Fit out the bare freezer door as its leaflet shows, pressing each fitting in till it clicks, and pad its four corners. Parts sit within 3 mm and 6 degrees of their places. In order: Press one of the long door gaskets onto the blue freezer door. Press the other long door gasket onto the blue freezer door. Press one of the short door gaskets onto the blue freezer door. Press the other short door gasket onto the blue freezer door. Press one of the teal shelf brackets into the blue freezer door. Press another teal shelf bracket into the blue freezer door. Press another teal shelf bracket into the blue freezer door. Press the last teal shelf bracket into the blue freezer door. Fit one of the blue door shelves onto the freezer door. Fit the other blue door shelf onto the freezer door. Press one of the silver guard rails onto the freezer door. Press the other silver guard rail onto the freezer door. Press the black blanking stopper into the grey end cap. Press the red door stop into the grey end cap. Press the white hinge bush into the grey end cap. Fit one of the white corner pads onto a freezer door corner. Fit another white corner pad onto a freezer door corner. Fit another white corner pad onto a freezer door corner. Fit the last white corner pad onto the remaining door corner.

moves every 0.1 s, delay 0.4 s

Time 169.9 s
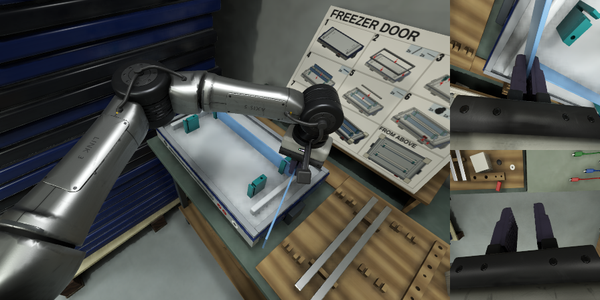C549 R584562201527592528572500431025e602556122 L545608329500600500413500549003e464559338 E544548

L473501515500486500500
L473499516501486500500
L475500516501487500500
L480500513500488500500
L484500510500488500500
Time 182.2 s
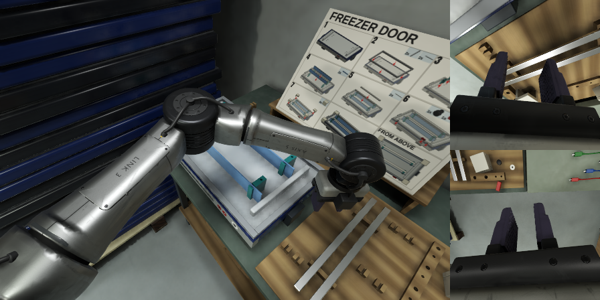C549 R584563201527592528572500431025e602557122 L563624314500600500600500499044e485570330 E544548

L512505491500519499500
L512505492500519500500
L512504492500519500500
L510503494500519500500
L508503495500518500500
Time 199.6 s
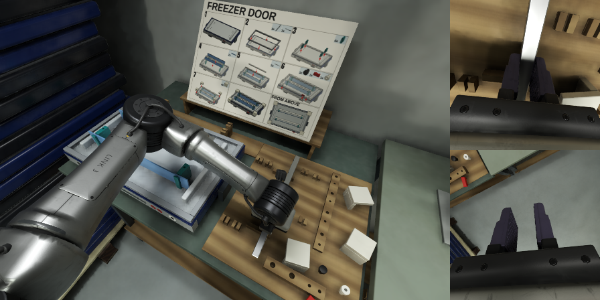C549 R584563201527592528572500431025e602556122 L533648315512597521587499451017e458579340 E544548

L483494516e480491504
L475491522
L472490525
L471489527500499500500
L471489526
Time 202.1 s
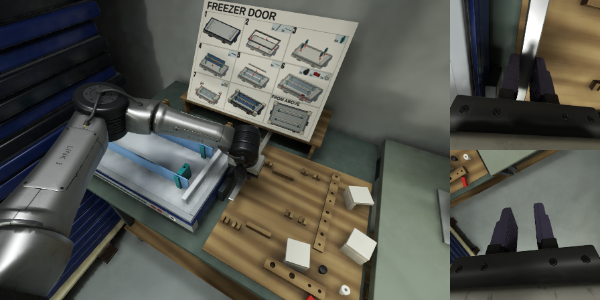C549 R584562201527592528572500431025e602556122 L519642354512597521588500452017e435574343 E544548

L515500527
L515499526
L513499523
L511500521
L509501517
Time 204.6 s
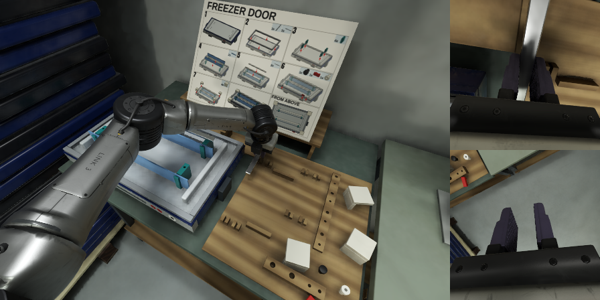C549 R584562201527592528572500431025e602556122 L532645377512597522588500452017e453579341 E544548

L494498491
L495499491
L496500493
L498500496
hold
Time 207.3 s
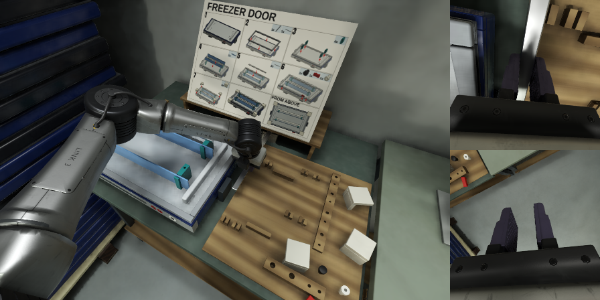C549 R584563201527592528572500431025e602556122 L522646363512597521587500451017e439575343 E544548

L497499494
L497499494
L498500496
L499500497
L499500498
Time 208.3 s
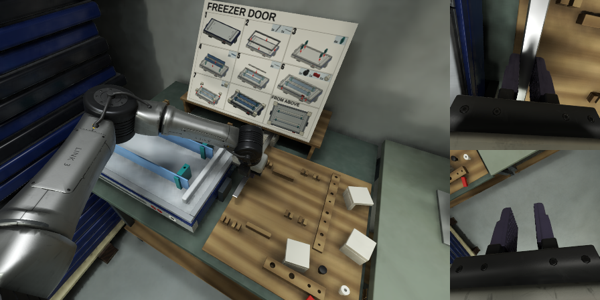C549 R584563201527592528572500431025e602556122 L521646357512597521587500451017e439575343 E544548

L499493499
L498495497
L497497493
L495499489
L492500483
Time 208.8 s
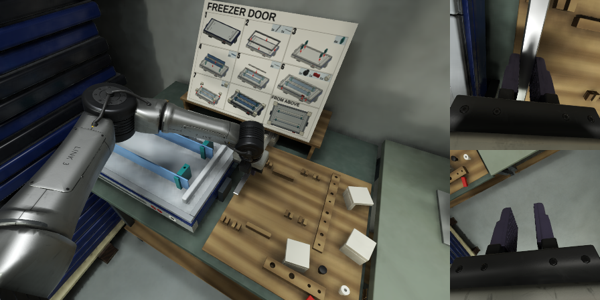C549 R584563201527592528572500431025e602556122 L522643357512597521587500451017e439574343 E544548

L491500478
L490499474e493497501
L490500470e494496500
L491500469
L492500470
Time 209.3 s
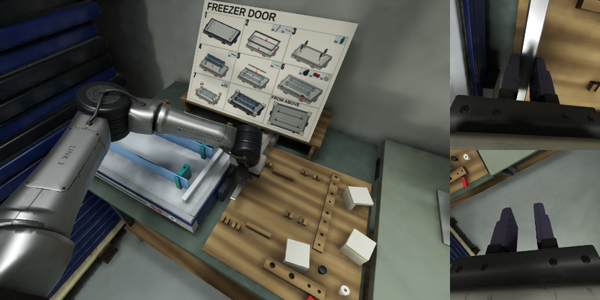C549 R584563201527592528572500431025e602556122 L519642351512597521587500451017e436573343 E544548

L494500474
L496500478
L499500487
hold
L500499500
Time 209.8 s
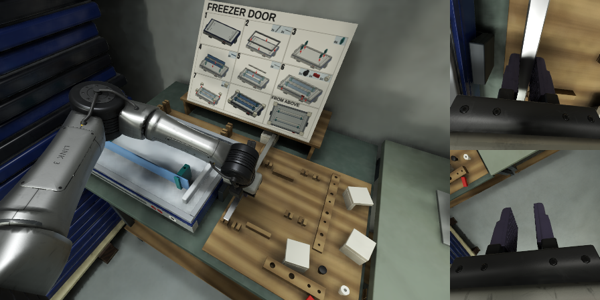C549 R584563201527592528572500431025e602557122 L514642336512597521587500451017e433573343 E544548

hold
L502500498
L511502490
L521505482
L526506477
L525506477
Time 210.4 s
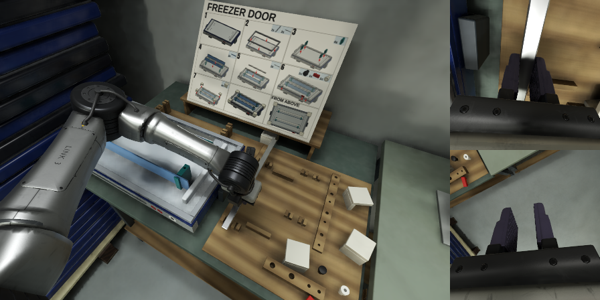C549 R584563201527592528572500431025e602557121 L514642331512597521587500451017e434573343 E544548

L518510483
L510514490500499499500e516506498
L504510495
L501503499500500500500
hold
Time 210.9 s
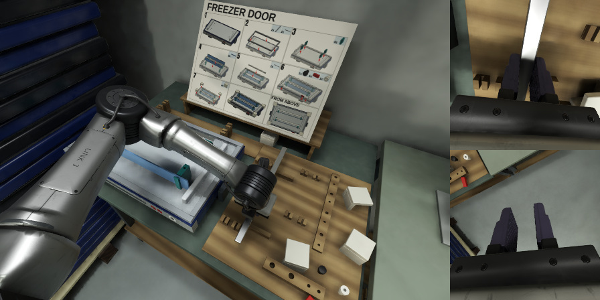C549 R584563201527592528572500431025e602556122 L522644323512597521587500451017e447576342 E544548

hold
L500504500
L500508500
L500508499
L500505500500500500514
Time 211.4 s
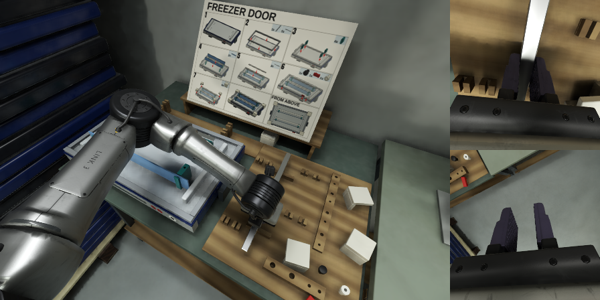C549 R584563201527592528572500431025e602556122 L526648319512597521588500452017e451577342 E544548

L500503501500500500511
hold
L500500500500500500500
hold
hold
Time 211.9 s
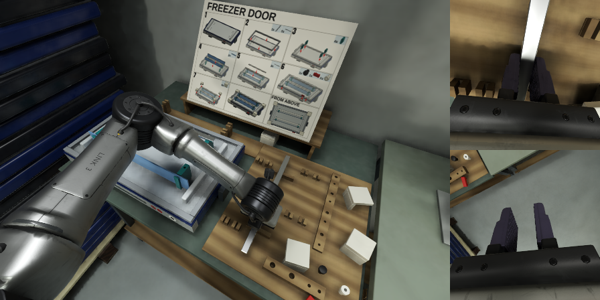C549 R584563201527592528572500431025e602556122 L526651319512597521588500452017e452579342 E544548

hold
hold
L500490500
L500479500
L500473500
L500472500
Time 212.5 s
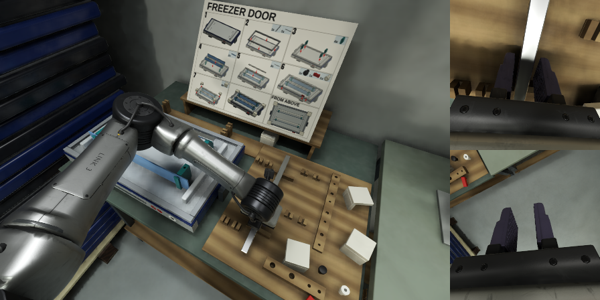C549 R584563201527592528572500431025e602556122 L526652319512597521588500452028e452579342 E544548

L500466500
L500461500
L500460500
L500465500
L501479500e499484499
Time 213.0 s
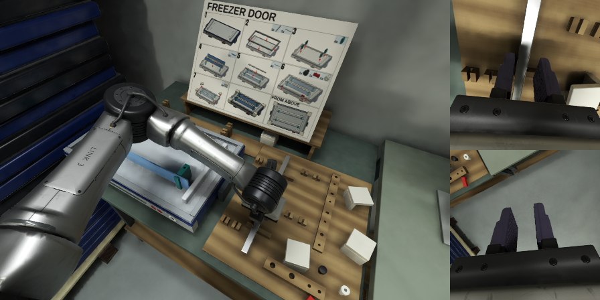C549 R584563201527592528572500431025e602556122 L526640319512597521588500452028e450574342 E544548

L501493500e499492500
L500499500
hold
hold
hold
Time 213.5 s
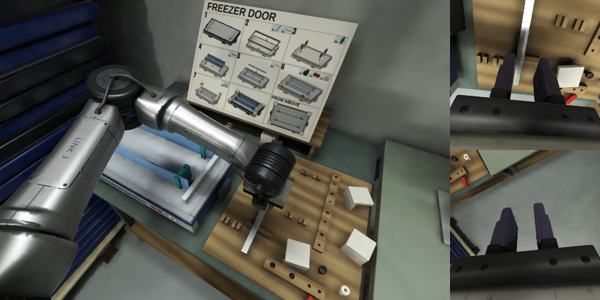C549 R584563201527592528572500431025e602556122 L526623319512597521588499452028e448564342 E544548

B500499504
B501494514
B503488528
B505481543
L502500500 B505476555
B505471564
B505469570
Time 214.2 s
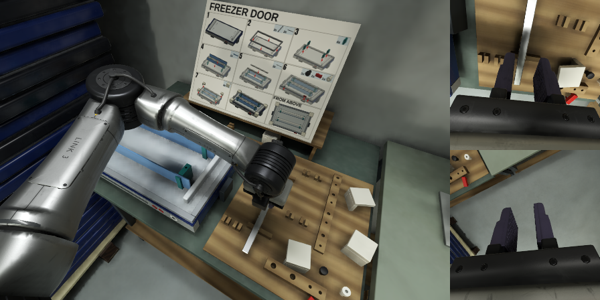C549 R584563201527592528572500431025e602556121 L526623319512597521588500452028e448564342 E544548

B503467573
B500467573
B499469570
B498472563
B497477553
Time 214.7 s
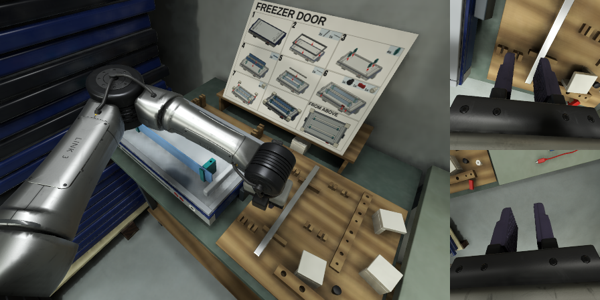C549 R584563201527592528572500431025e602556122 L526623319512597521588500452028e448564342 E544548

B497483540
B498489526
B499495511
hold
hold
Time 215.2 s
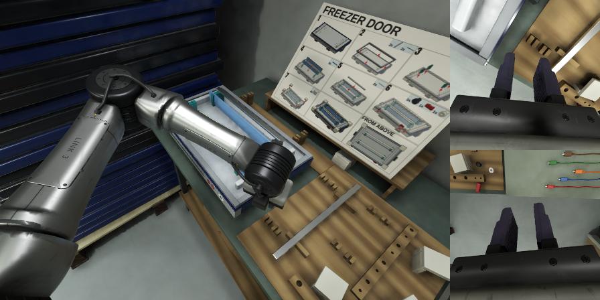C549 R584563201527592528572500431025e602556122 L526623319512597521588499452028e448564342 E544548

hold
hold
hold
L513502499498504501516
L526503498497507502500
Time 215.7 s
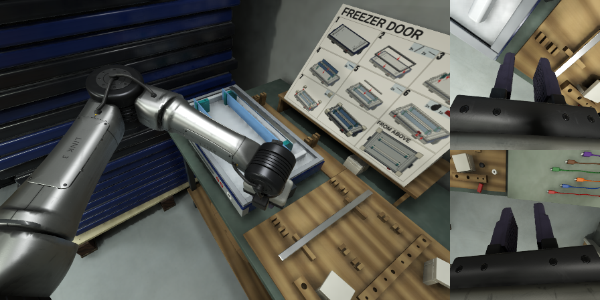C549 R584563201527592528572500431025e602556122 L526623319512597521588500452028e448564342 E544548

L534504497497508502500
L534504497497508502500
L530504497496509502500
L528503498496510502500
L532504498496511503500
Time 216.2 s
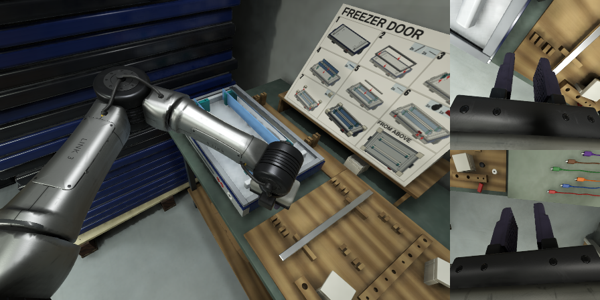C549 R584563201527592528572500431025e602556122 L532624319511598518585500447028e453564341 E544548

L538504498496512504500
L537504497496513504500
L533504497497512503500
L530505498497509503500
L529504498498508503500
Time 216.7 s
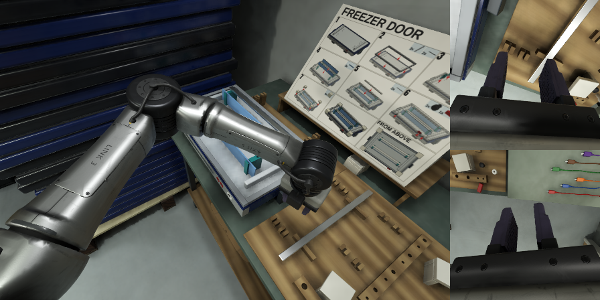C549 R584563201527592528572500431025e602556122 L549626317509599509574500433044e469567337 E544548

L529504497498509503500
L528506497498509503500
L521510498499506502500
L512512499500503501500
L505509500
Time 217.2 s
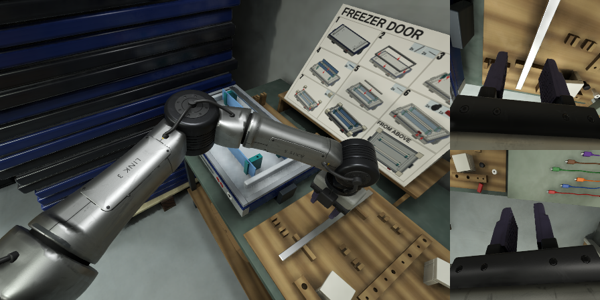C549 R584563201527592528572500431025e602556122 L567628316503600502560500420044e486571329 E544548

hold
hold
hold
hold
L500513501500500500488
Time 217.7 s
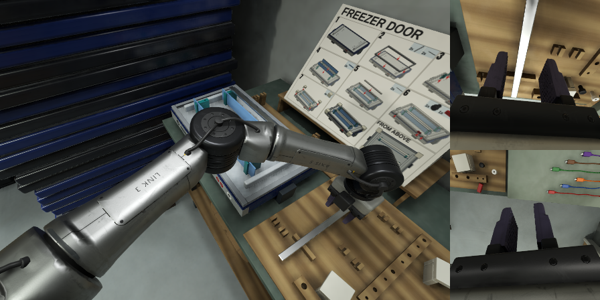C549 R584563201527592528572500431025e602556122 L577633315499600499552500414044e496575322 E544548

L500527501
L500534500
L501531499
L500525500
L500519501500499499500
L499514500
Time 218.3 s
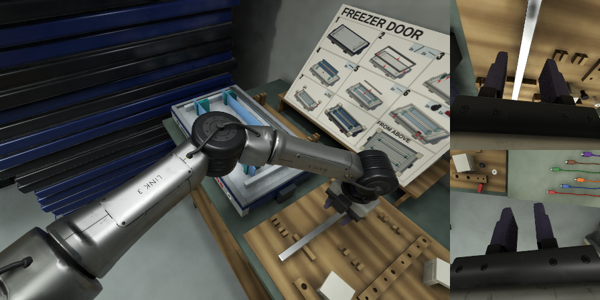C549 R584563201527592528572500431025e602556121 L577637316499600500552500414044e497578322 E544548

L500511500500500500500
L500506500
hold
hold
L500500500500500500468
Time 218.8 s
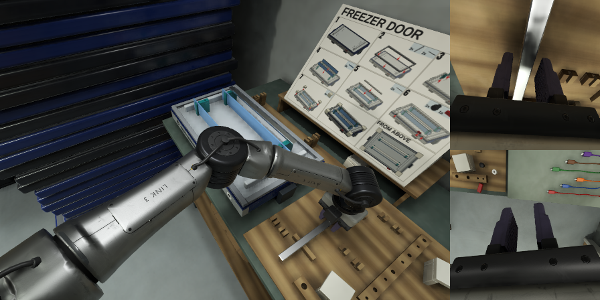C549 R584563201527592528572500431025e602556122 L577651315500600499552499415032e498585320 E544548

L500500500
hold
hold
hold
hold
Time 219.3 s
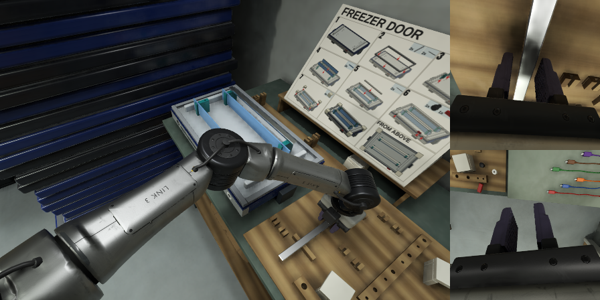C549 R584563201527592528572500431025e602556122 L577653315500600500552500415032e498586320 E544548

L500499500
L500493500
L500488500
L500490500
L500496500
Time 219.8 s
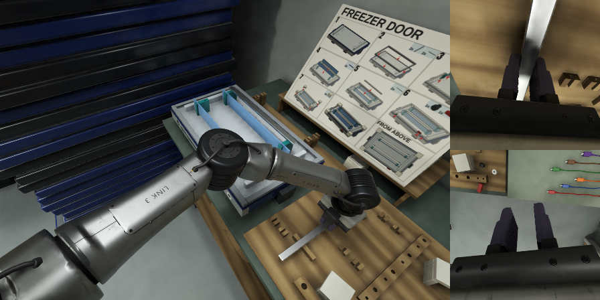C549 R584563201527592528572500431025e602556122 L577653315500600499552500415017e498586320 E544548

hold
hold
L495489507500496500500
L489479513500492500500
L483470519500490500500
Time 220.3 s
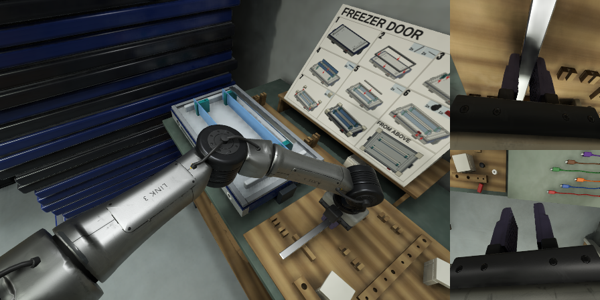C549 R584563201527592528572500431025e602556122 L577649315500600500552500415017e497584320 E544548

L479467522500488500500e477476518
L476463524500486500500
L474463525500484501500
L473465528500483501500
L472468529499483500500
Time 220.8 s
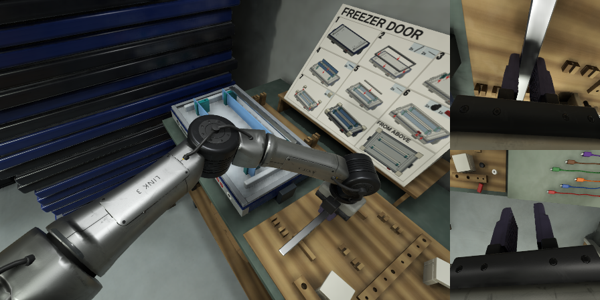C549 R584563201527592528572500431025e602556122 L572642320500600500560500420017e492580325 E544548

L471475530499482500500
L471481531500482500500
L471490532500482500500
L471496532500482500500
L470500531500482501500
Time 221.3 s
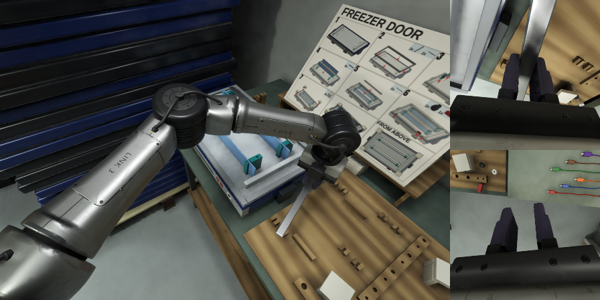C549 R584563201527592528572500431025e602557121 L558623334500600499581499441017e477568334 E544548

L470500531500482501500
L471501531500482500500
L471501530501482500500
L471500530501483500500e478498504
L471499530500483500500e480497503
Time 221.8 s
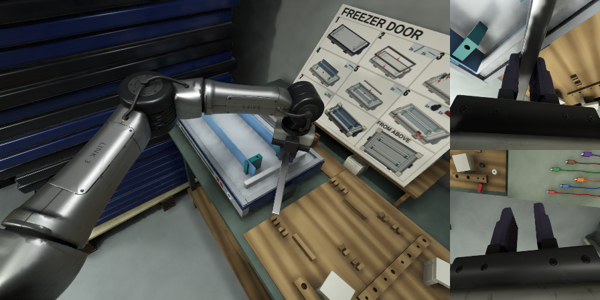C549 R584563201527592528572500431025e602556121 L542618351500600499596499472017e462566339 E544548

L471500530500482500500
L470500531500482500500
L470499531500482500500
L471499530500482500500
L473500528500483500500
